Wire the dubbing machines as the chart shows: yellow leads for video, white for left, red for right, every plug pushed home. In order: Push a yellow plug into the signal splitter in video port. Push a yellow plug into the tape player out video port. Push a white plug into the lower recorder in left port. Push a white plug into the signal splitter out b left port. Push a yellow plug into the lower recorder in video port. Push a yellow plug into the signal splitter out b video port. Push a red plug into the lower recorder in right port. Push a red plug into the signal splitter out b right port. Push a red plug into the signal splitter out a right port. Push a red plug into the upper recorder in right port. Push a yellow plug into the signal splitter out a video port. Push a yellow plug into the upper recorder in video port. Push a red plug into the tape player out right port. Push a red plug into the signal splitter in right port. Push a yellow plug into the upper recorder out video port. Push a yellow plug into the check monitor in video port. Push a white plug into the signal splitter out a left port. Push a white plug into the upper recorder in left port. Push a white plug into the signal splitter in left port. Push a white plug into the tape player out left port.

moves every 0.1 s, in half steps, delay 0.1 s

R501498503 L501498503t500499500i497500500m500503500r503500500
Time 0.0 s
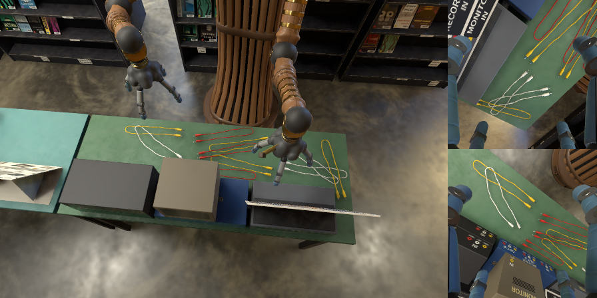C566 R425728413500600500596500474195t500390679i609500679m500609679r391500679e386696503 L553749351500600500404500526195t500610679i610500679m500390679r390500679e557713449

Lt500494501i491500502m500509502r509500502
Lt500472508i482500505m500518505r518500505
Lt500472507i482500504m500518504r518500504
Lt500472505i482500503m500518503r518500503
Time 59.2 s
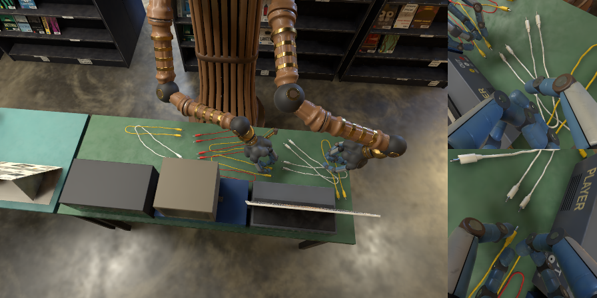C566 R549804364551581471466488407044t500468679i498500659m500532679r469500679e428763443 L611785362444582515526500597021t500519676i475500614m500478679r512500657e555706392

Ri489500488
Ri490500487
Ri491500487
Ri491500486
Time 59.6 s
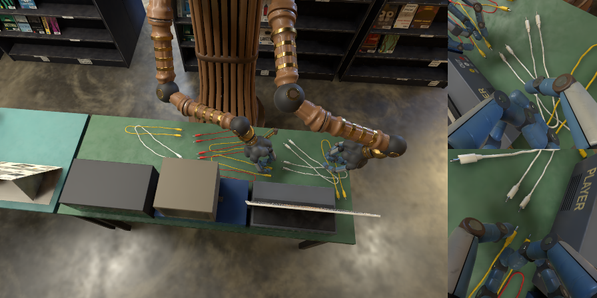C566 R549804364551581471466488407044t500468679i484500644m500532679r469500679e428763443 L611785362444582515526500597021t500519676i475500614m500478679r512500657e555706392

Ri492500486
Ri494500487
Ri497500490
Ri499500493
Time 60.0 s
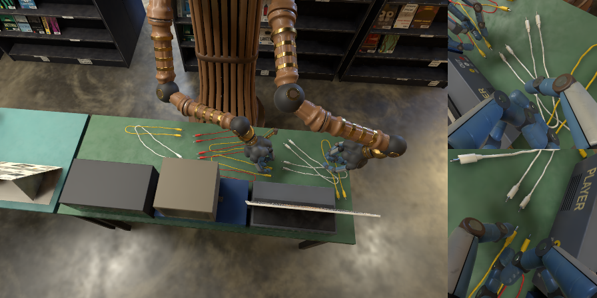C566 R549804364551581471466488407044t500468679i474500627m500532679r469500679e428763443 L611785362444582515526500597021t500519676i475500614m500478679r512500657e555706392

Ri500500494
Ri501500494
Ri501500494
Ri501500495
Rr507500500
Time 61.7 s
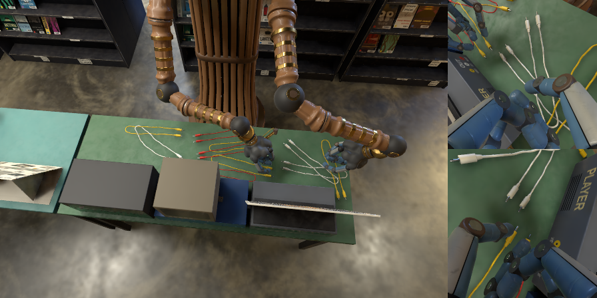C566 R549804364551581471466488407044t500468679i474500613m500532679r506500664e428763443 L611785362444582515526500597021t500519676i475500614m500478679r512500657e555706392

hold
hold
hold
hold
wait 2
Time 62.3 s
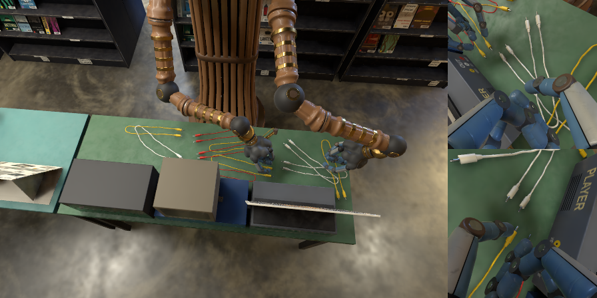C566 R549804364551581471466488407044t500468679i475500613m500532679r508500663e428763443 L611785362444582515526500597021t500519676i475500614m500478679r512500657e555706392

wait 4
Rt500512498m500493500r502500497
hold
Rm500492500r502500498
hold
Rt500501500
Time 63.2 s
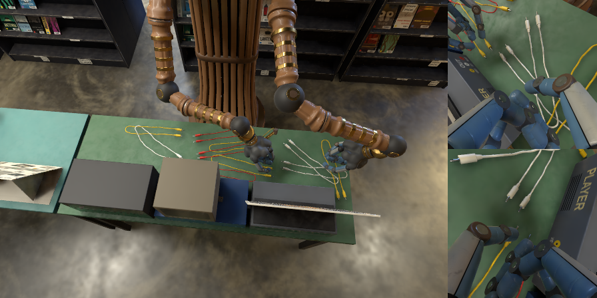C566 R549804364551581471466488407026t500479677i475500613m500525679r509500661e428763443 L611785362444582515526500597021t500519676i475500614m500478679r512500657e555706392

Rt500501499
Rt500502499
hold
Rt500501499
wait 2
R497516501506494501500
R496534500515490501500
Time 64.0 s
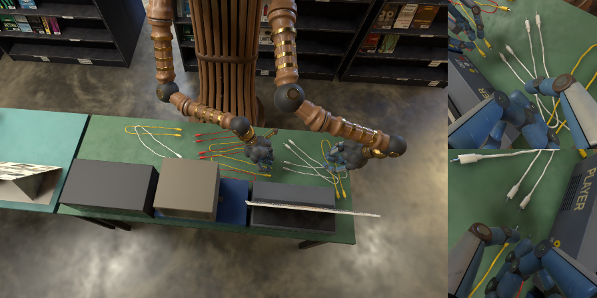C566 R549804364551581471466488407021t500482675i475500613m500523679r509500661e428763443 L611785362444582515526500597021t500519676i475500614m500478679r512500657e555706392

R495534497516490499500
R496528498513492500500
R497514501507494499500e503484481
hold
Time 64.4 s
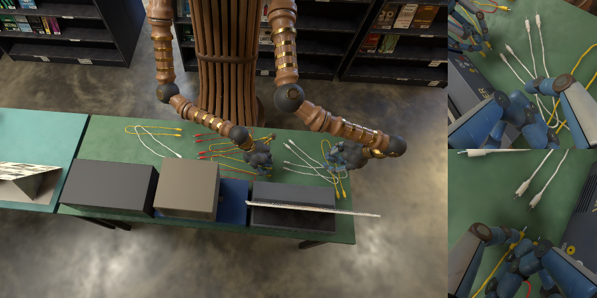C566 R548811364552584484472499404021t500482675i475500613m500523679r509500661e429761440 L611785362444582515526500597021t500519676i475500614m500478679r512500657e555706392

R496498503500500500500
hold
R499498502
hold
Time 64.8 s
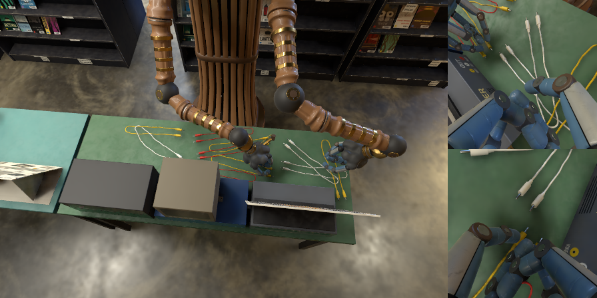C566 R548812364552584485473500404021t500482675i475500613m500523679r509500661e429760439 L611785362444582515526500597021t500519676i475500614m500478679r512500657e555706392

hold
R500504504497502501500
R501508507
R503512508496502500500
R502512505495504502500
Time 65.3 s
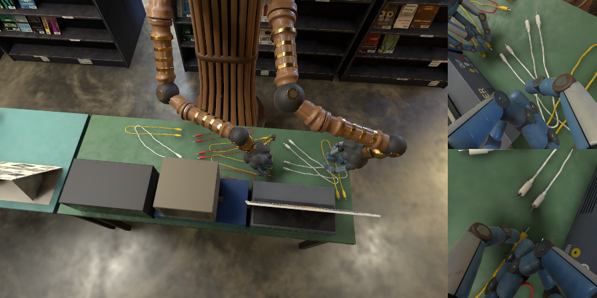C566 R549813365552584484472498404021t500482675i475500613m500523679r509500661e429760440 L611785362444582515526500597021t500519676i475500614m500478679r512500657e555706392

R502510505495504502500
R500508504m498500500
Rt500501500m497501501
R498506504499500502500t500503497m494501501
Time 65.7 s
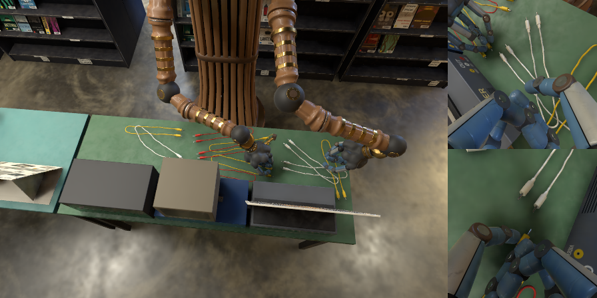C566 R549815365551584480470495405020t500482675i475500613m502522678r509500661e429762442 L611785362444582515526500596021t500519676i475500614m500478679r512500657e555706392

Rt500504496m493501502
Rt500502497m491502502
Rt500500498m489503502
Rt500500498m488505502
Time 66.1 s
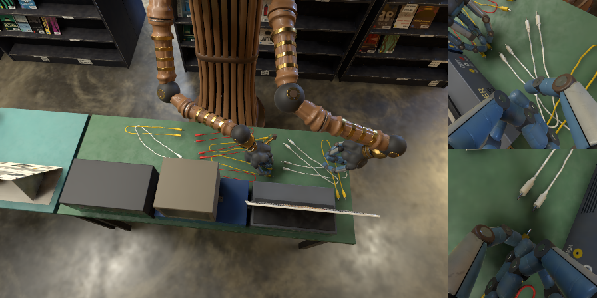C566 R549815365550584478470493405016t500486671i475500613m501521679r509500661e429762442 L611785362444582515526500597021t500519676i475500614m500478679r512500657e556706392

R498506504m488506502
R498506504t500502497m488507502
R498504504
R496504503t500502497m489507502
Rt500502498
Rm491506502
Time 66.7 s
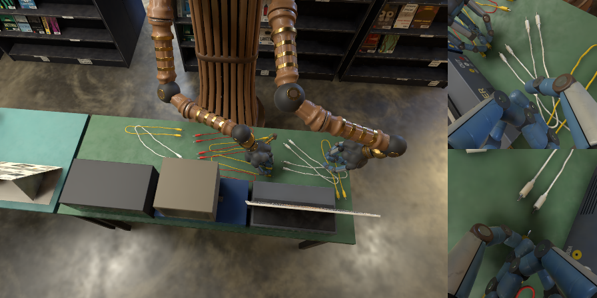C566 R550814365551584479471493405017t500486668i475500613m499523679r510500660e429762442 L611785362444582515526500597021t500519676i475500614m500478679r512500657e556706392

Rm492505502
Rt500512499m497492500
Rm498493499
Rt500509499m497494499
Rt500505500m497496499
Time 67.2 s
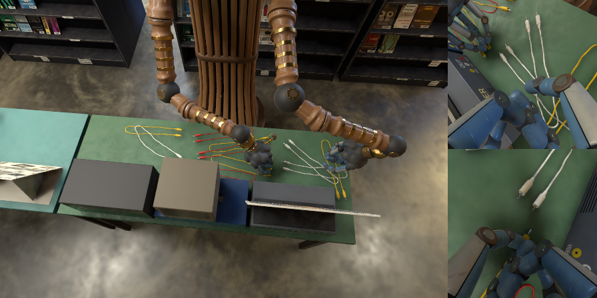C566 R549814365550584478470493405007t500493670i475500613m500519679r510504660e429762442 L611785362444582515526500596021t500519676i475500614m500478679r512500657e555706392

Rt500503500m497496500
Rt500503500m497496500
Rt500502500m497495499
Rt500502500m497495499
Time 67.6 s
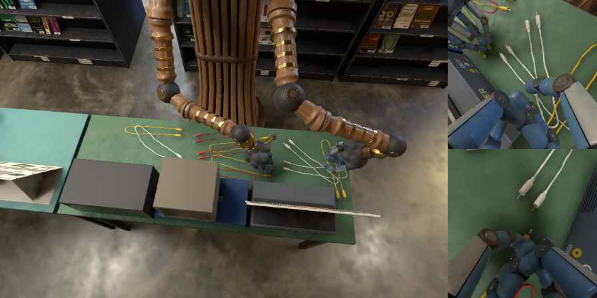C566 R549814365550584479470493405003t500493673i475500613m500516679r510503660e429762442 L611785362444582515526500596021t500519676i475500614m500478679r512500657e555706392

Rt500504498m497495499
Rt500507495m497495499
Rt500508494
hold
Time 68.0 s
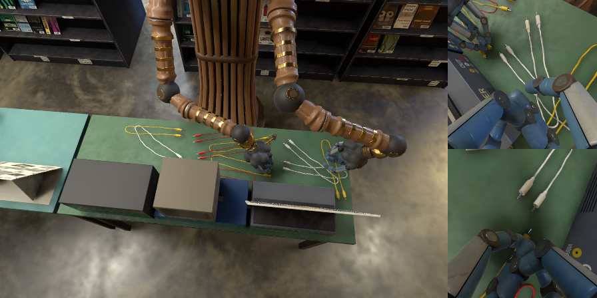C566 R549814365550584479470494405002t500493673i475500613m501515679r510502660e429762442 L611785362444582515526500597021t500519676i475500614m500478679r512500657e555706392

Rt500506495
Rt500505496
Rt500503497
R500504504t500503497
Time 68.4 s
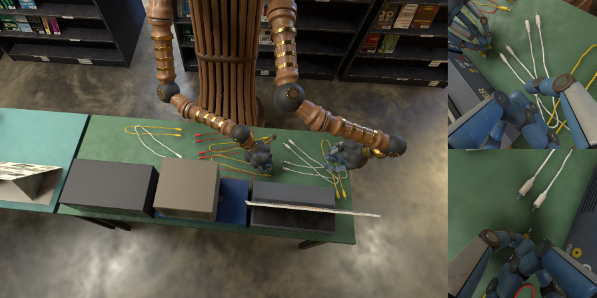C566 R549814365550584479470494405003t500492673i475500613m501515680r511502660e429762442 L611785362444582515526500597021t500519676i475500614m500478679r512500657e556706392

R500500504t500503497
R500496504
R500490504t500504496m497495498
R498486504t500506495
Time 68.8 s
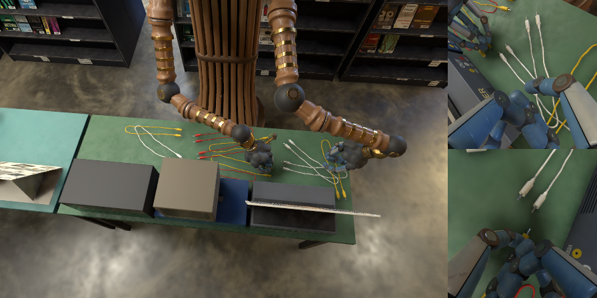C566 R549814365550584479470494405003t500492673i475500613m499514680r511501660e429762442 L611785362444582515526500597021t500519676i475500614m500478679r512500657e556706392

R497486501t500508494m499494498
R497488501t500510493
R499490502t500512491m499493498
R499492502m498493498
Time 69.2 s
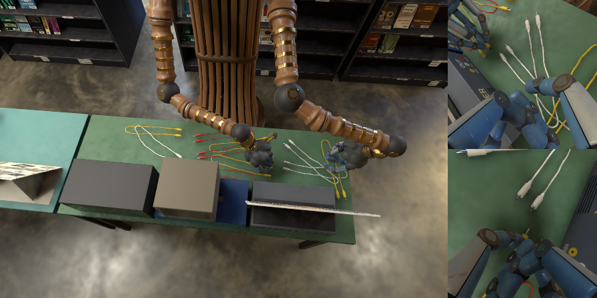C566 R549812365550584479470494405002t500493671i475500613m498515681r511502659e429761441 L611785362444582515526500597021t500519676i475500614m500478679r512500657e555706392

R499496502t500505498
Rt500501500
Rt500500501
Rt500500501
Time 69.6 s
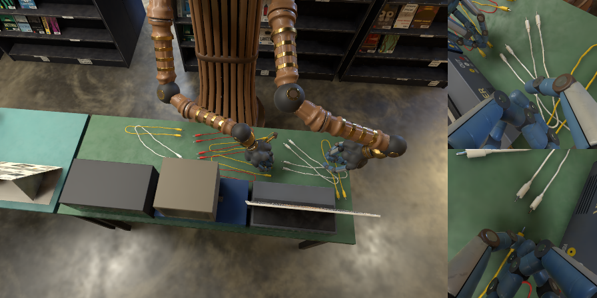C566 R549811365550584479470494405000t500494672i475500613m497510680r511503659e429761441 L611785362444582515526500597021t500519676i475500614m500478679r512500657e555706392

Rt500500501
R498490504t500500501
R499468506t500500502
R500448509t500499502e496488482
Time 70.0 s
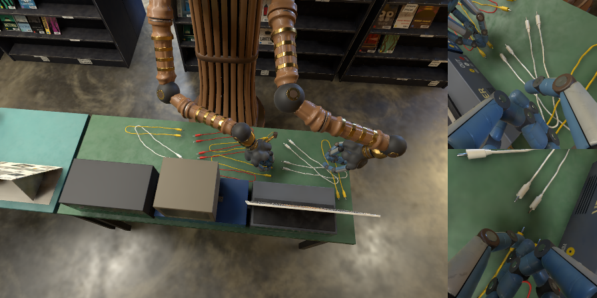C566 R549810365550584479470494405000t500493674i475500613m496509680r511501660e429761441 L611785362444582515526500597021t500519676i475500614m500478679r512500657e555706392

R502438510
R502440510t500499501
R502450510
R501464507
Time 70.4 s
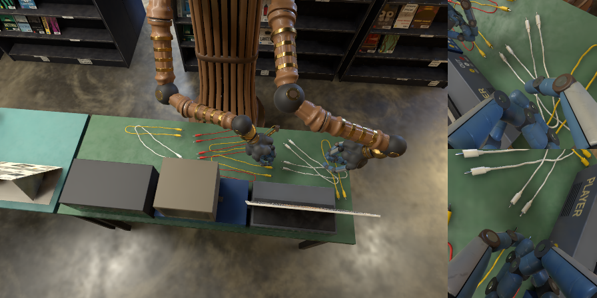C566 R550797367550584479470494405000t500492676i475500613m496509680r510500660e428759438 L611785362444582515526500596021t500519676i475500614m500478679r512500657e555706392

R498482504
hold
hold
hold
R498498504t500499501i499500502r499500501
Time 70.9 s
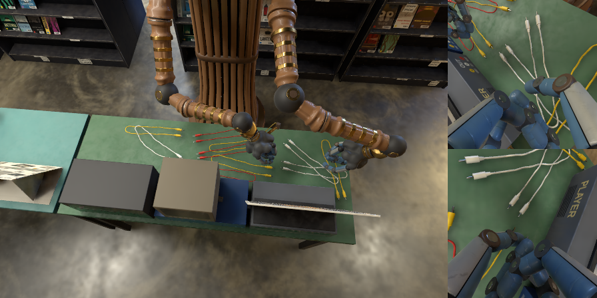C566 R550794367550584479470494405000t500491676i475500613m496509679r510500661e428758437 L611785362444582515526500597021t500519676i475500614m500478679r512500657e555706392

Rt500508498i501501522m501503502r492500509
Rt500521493i517503551m502512507r485501516
Rt500535484i544504567m502519509r471502523
R499498502t500539477i557504568m502513506r472500520
Rt500525484i552503544m502509503r489497507
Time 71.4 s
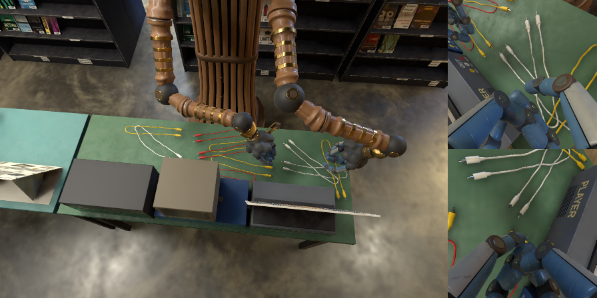C566 R550794367550584479470494405001t500502676i478502645m497523687r484507681e428758437 L611785362444582515526500597021t500519676i475500614m500478679r512500657e555706392

Rt500521486i537497524
Rt500519487i529498517m500503500r497500501
Rt500512492i531495513m500496494r508499492
Rt500503498i536490498m501495476r502497477
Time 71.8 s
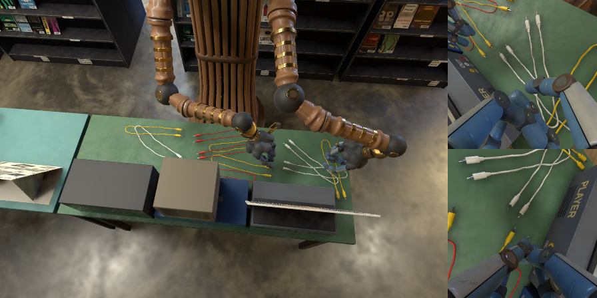C566 R550794367550584479470494405004t500507675i486516666m499531690r473504688e429758437 L611785362444582515526500597021t500519676i475500614m500478679r512500657e555706392

Rt500498501i543487478m501503454r493497455
Rt500495502i539489473m501511452r484498455
Ri523493478
Rt500495502i512495490m500507491r492499489
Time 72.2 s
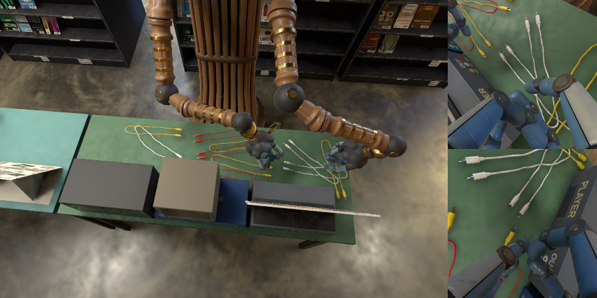C566 R550794367550584479470494405003t500504677i521505643m500527645r474501644e429758437 L611785362444582515526500597021t500519676i475500614m500478679r512500657e555706392

Rt500498501i506496497m500503497r497499497
Ri504498499
hold
hold
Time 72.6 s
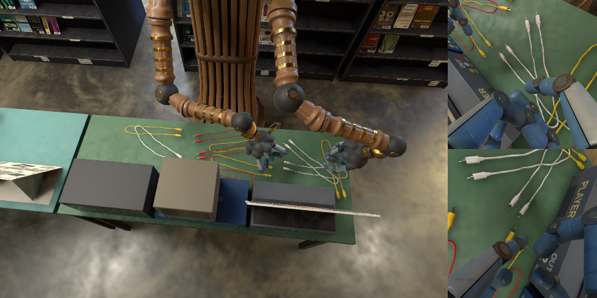C566 R550794367550584479470494405014t500500679i533500632m500534633r466500632e429758437 L611785362444582515526500597021t500519676i475500614m500478679r512500657e555706392

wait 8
Rt500489504i494500502m500494502
hold
Rt500489503i493500502m500493502
Rt500497500i493500502m500493502
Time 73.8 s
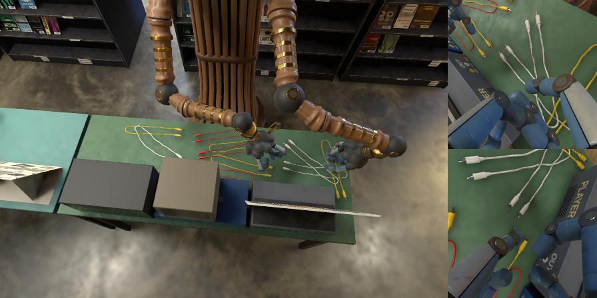C566 R550794367550584479470494405019t500490682i529500634m500529635r466500632e429758437 L611785362444582515526500597021t500519676i475500614m500478679r512500657e555706392

Rt500502498i493500502m500493502
Rt500505497i493500502m500493502
Rt500505497i493500501m500496503
Rt500504497i493500501m500498504
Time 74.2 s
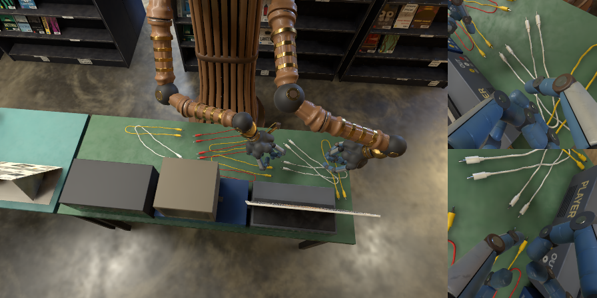C566 R550794367550584479470494405010t500492680i521500637m500521637r466500632e429758437 L611785362444582515526500597021t500519676i475500614m500478679r512500657e555706392

Rt500504497i493500501m500500505
Rt500504497i493500501m500501505
Rt500504496i493500501m500501505
Rt500504496i493500500m500502505
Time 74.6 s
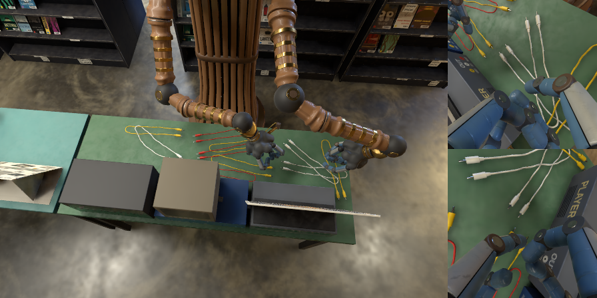C566 R550794367550584479470494405004t500497676i512500639m500521644r466500632e429758437 L611785362444582515526500597021t500519676i475500614m500478679r512500657e555706392

Rt500504496i493500500m500502505
Rt500504496i493500500m500502505
Ri493500500m500502505
Ri493500500m500502505
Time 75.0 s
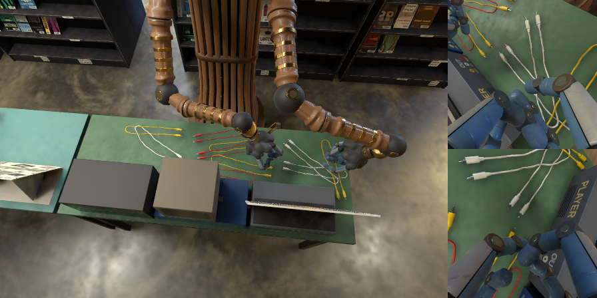C566 R550794367550584479470494405001t500503670i504500639m500523650r466500632e429758437 L611785362444582515526500597021t500519676i475500614m500478679r512500657e555706392

Ri493500499m500502505
Ri493500497m500502505
Ri493500495m500503505
Rt500499501i493500494m500503505
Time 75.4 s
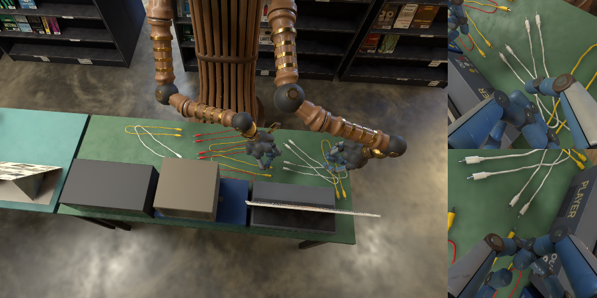C566 R550794367550584479470494405003t500504670i496500638m500526657r466500632e429758437 L611785362444582515526500597021t500519676i475500614m500478679r512500657e555706392

Ri493500493m500503505
Ri493500493m500503505
Ri493500493m500503505
Ri493500493m500504504
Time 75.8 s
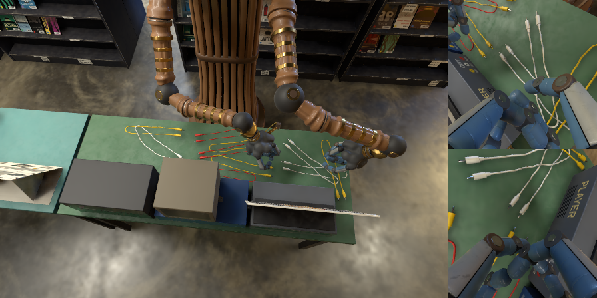C566 R550794367550584479470494405008t500503671i487500630m500530663r466500632e429758437 L611785362444582515526500597021t500519676i475500614m500478679r512500657e555706392

Ri494500493m500504504
Ri494500492m500504504
Ri494500492m500504504
Ri494500492m500504504
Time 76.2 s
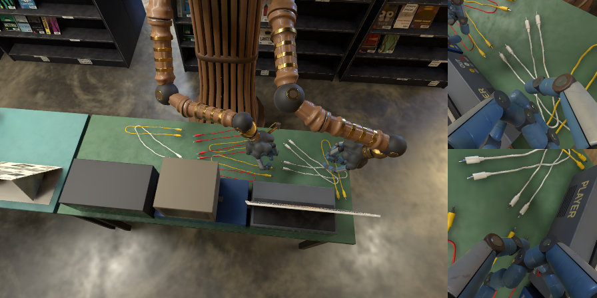C566 R550794367550584479470494405013t500503671i480500622m500535669r465500633e429758437 L611785362444582515526500597021t500519676i475500614m500478679r512500657e555706392

Ri495500493m500504504
Rm500504504
Rm500504504
Rm500504503
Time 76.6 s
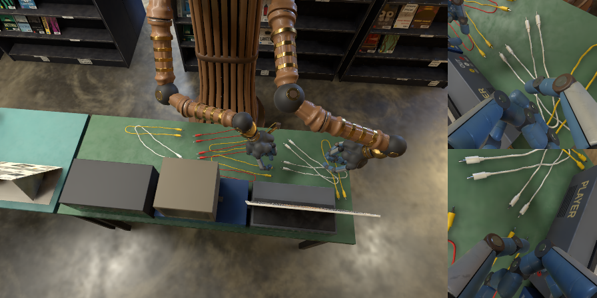C566 R550794367550584479470494405018t500503671i475500614m500540674r466500632e429758437 L611785362444582515526500597021t500519676i475500614m500478679r512500657e555706392

Rm500502503
Rm500502503
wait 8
R501524507496500504500e502500501
R503550513490502511500
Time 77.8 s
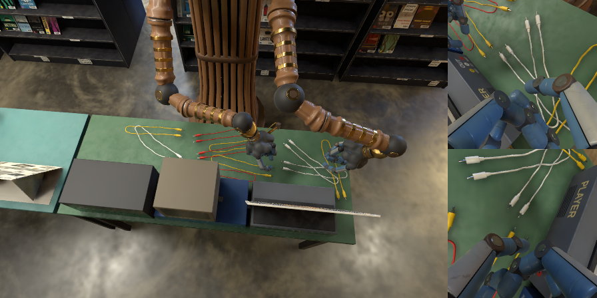C566 R550794367550584479470494405022t500503671i475500614m500544678r466500632e429758437 L611785362444582515526500597021t500519676i475500614m500478679r512500657e555706392

R504564515487502513500
R504564515486502515500
R501556512488500514500e513504504
R500542509490500511500
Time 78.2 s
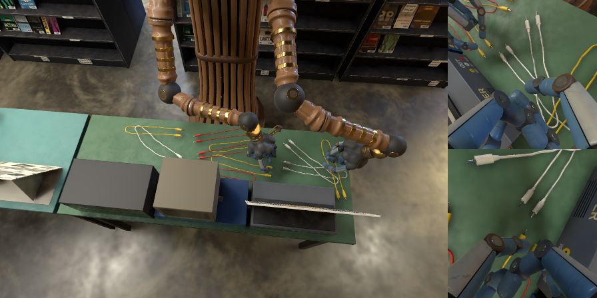C566 R551809370541587471471482406022t500503671i475500614m500544678r466500632e431761440 L611785362444582515526500597021t500519676i475500614m500478679r512500657e555706392

R499522506
hold
hold
hold
R497504501
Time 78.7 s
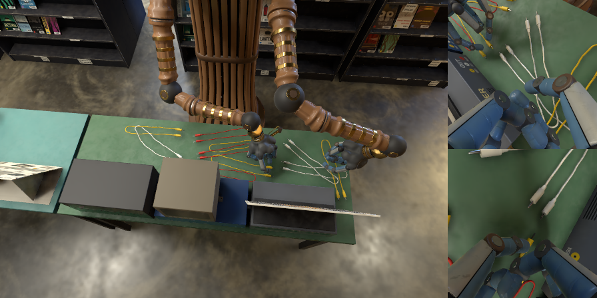C566 R551813370538587468471478407022t500503671i474500614m500544678r466500632e432762441 L611785362444582515526500596021t500519676i475500614m500478679r512500657e555706392

R498512499
R500514500
R499510502
hold
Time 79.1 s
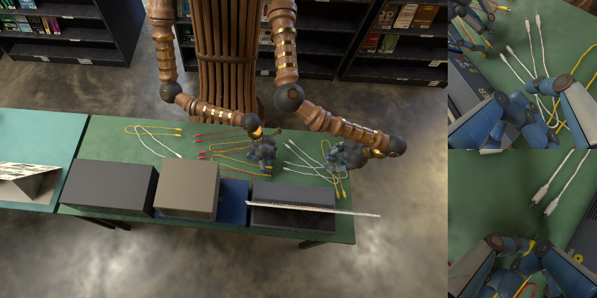C566 R551815370538587468471478407022t500503671i474500614m500544678r466500632e432762442 L611785362444582515526500597021t500519676i475500614m500478679r512500657e555706392

hold
Rt500501499
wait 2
R499500502
R499502502t500499501
hold
R499500502500500500500
Rt500502498
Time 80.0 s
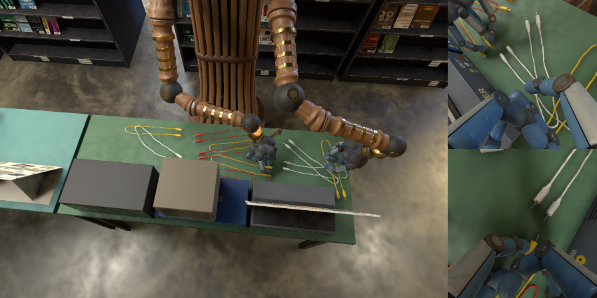C566 R551816370537587468471478407022t500503670i474500614m500544678r466500632e432762442 L611785362444582515526500596021t500519676i475500614m500478679r512500657e555706392

Rt500503495
Rm500493501
Rt500499500
Rt500498503m499493501
